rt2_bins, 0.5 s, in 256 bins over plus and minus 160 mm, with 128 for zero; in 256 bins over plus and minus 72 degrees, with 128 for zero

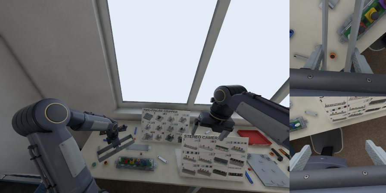R 400 -197 428, 0 0 -100, 0 -100 0, 110. L 378 306 162, 0 0 -100, -69 -72 0, 56. Base. Camera 59 22 831, 81 20 -55, 24 -97 0

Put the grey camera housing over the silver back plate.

0 128 128 128 128 128 128 0 119 39 124 128 128 76 149 128 128 128
